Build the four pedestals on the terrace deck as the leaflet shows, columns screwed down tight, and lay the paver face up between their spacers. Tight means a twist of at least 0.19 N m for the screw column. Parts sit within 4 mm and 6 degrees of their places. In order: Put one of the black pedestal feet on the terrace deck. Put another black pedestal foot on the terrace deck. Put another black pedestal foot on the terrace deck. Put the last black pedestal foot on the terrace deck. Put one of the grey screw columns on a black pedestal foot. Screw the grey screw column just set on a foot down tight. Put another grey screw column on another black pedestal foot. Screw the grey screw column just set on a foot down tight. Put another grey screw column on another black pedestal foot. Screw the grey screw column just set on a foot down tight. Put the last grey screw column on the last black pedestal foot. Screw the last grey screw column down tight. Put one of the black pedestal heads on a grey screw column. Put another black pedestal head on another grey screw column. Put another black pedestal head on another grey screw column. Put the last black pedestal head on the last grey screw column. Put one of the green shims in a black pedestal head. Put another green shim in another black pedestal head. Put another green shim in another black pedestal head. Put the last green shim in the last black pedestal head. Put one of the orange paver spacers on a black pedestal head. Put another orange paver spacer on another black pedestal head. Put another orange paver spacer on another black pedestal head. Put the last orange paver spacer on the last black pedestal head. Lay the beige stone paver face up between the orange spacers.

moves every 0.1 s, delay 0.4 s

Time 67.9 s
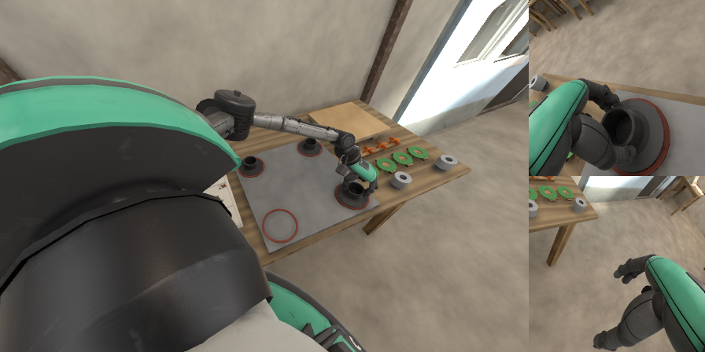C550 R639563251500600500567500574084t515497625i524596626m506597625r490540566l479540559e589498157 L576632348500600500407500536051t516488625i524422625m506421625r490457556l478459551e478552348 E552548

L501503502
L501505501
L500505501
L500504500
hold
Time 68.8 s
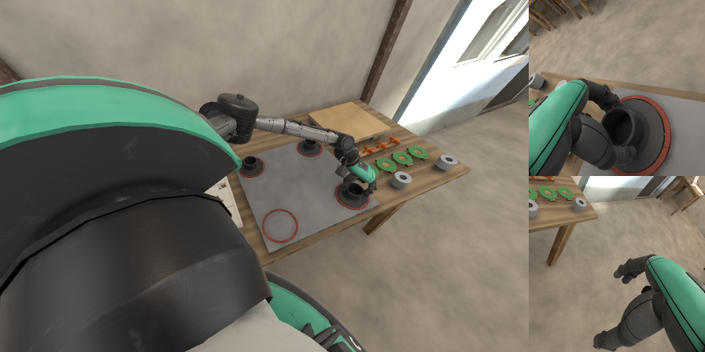C550 R639563251500600500567500574084t515497625i524596626m506597625r490540566l479540559e589498157 L577635348500600500407500536051t516488625i524422625m506421625r490457556l478459551e479554347 E552548

Lt500499500i500500501m500501500
Lt500501500i500499500m500499500
Lt500501500i500498500m500498500
Lt500501500m500498500
Lt500502500i500497500m500498500
Lt499507500i500492500m500493500r500501504l500500502
Lt499510500i500487500m500488500l500501503
Lt499511500i500487500m500487500r500502507l501502506
Ll500501503
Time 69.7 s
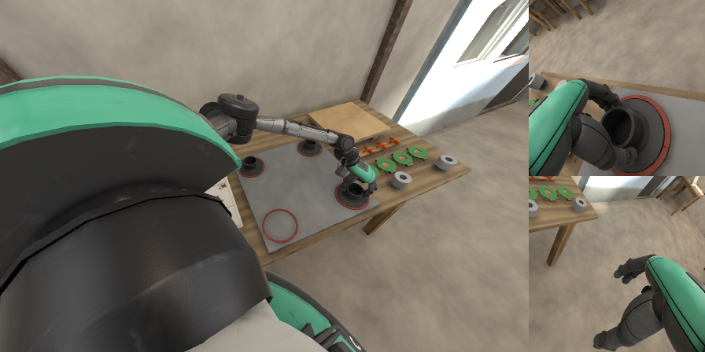C550 R639563251500600500567500574084t515497625i524596626m506597625r490540566l479540559e589498157 L577635348500600500407500536056t516491625i524420626m506419626r490457556l478459551e479554347 E552548

Lt500503500r500499503l500500502
Lr500500502l500500502
Lt500499500i499500500r500500502
Lr500501503
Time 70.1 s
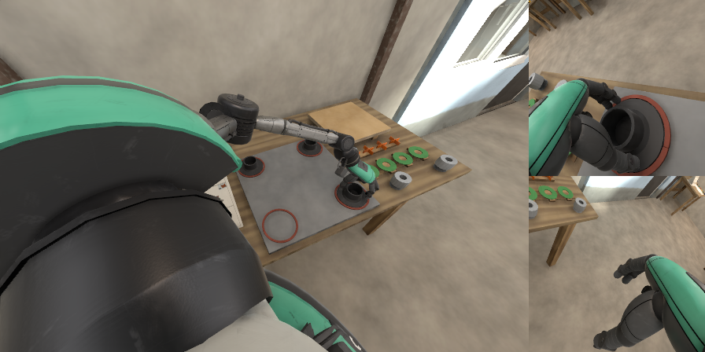C550 R639563251500600500567500574084t515497625i524596626m506597625r490540566l479540559e589498157 L577635348500600500407500536081t515502625i524405626m506406626r490459562l478460555e479554347 E552548

Lr500500501l501500502
Lr500501501
hold
L500498500
L500495500
L500490500
L500485500
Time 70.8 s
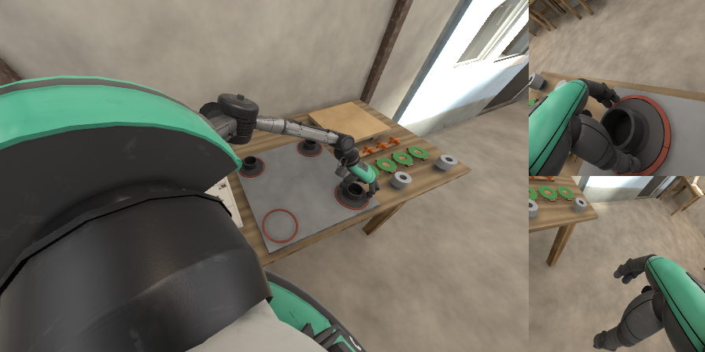C550 R639563251500600500567500574084t515497625i524596626m506597625r490540566l479540559e589498157 L577635348500600500407500536083t515503625i523404626m506404626r490459566l479460559e479554347 E552548

L500479501e496487505
L499472501
L496469502500499500500
L490469504500497501500
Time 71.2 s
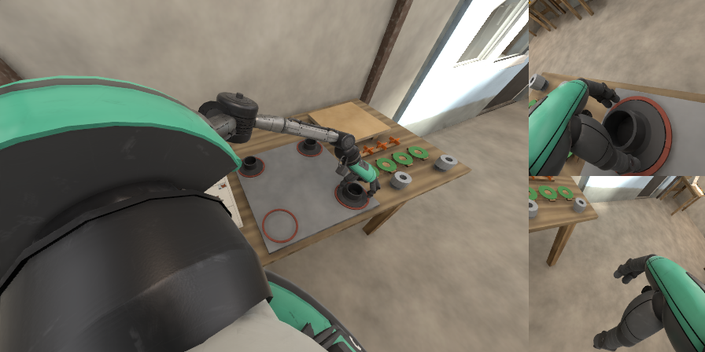C550 R639563251500600500567500574084t515497625i524596626m506597625r490540566l479540559e589498157 L577633348500600500407500537083t515503625i523404626m506404626r490460566l479460559e479553347 E552548

L481473509500494500500
L471479514500491500500
L464485518499488500500
L461488520499487500500e461486500
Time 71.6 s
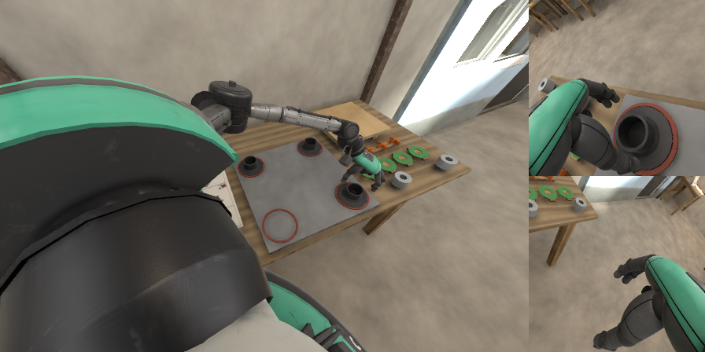C550 R639563251500600500567500574084t515497625i524596626m506597625r490540566l479540559e588498157 L576622349501600500407500536083t515503625i523404626m506404626r490460566l479460559e476547350 E552548

L460490521500486501500
L460490522500486501500
L459490521499486500500
L458489521500486500500
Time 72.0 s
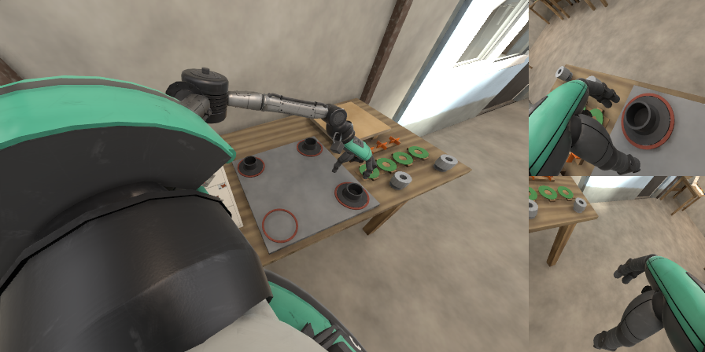C550 R639563251500600500567500574084t515497625i524596626m506597625r490540566l479540559e589498157 L565613354501600500403501524083t515503625i523404626m506404626r490460566l479460559e462542352 E552548

L457489521500487501500
L457490521500487501500
L458490520500486500500
L458491520500486500500
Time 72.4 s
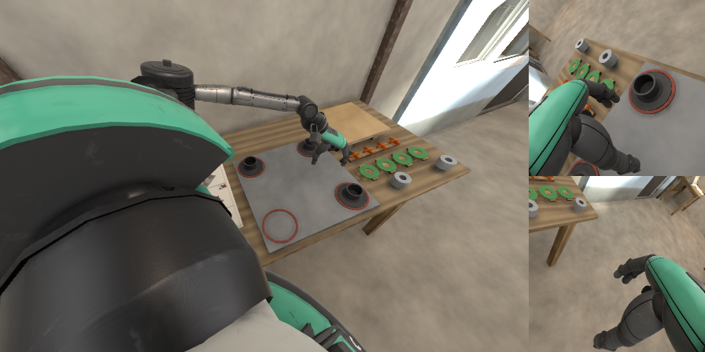C550 R639563251500600500567500574084t515497625i524596626m506597625r490540566l479540559e589498157 L548609364501600500400501503083t515503625i523404626m506404626r490460566l479460559e445537350 E552548

L458491520499486501500
L459491520499486501500
L459491521500487500500e476496481
L458490522500487500500
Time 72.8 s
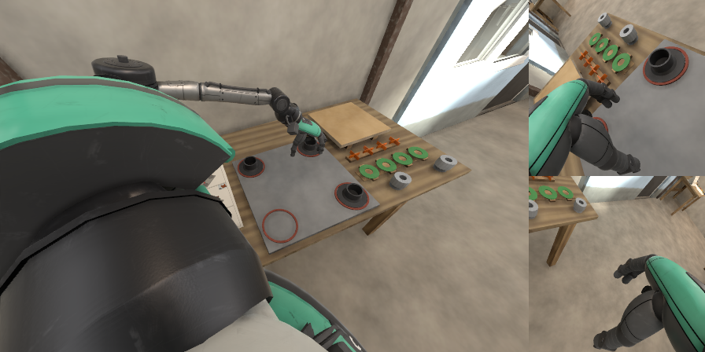C550 R639563251500600500567500574084t515497625i524596626m506597625r490540566l479540559e589498157 L530604373501600501402501482083t515503625i523404626m506404626r490460566l479460559e429533343 E552548

L459490522500486500500
L460488522500486500500
L460490520500486501500e485498484
L460490520500486501500
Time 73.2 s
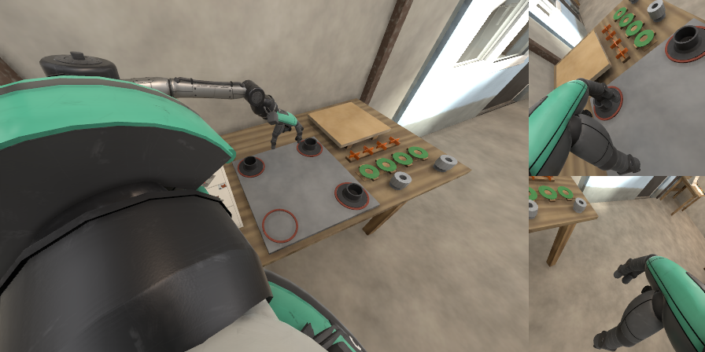C550 R639563251500600500567500574084t515497625i524596626m506597625r490540566l479540559e589498157 L512600382501600500407501463083t515503625i523404626m506404626r490460566l479460559e418529336 E552548

L460491520500486500500
L459493518500486500500
L459493515500485500500
L458495512500484501500
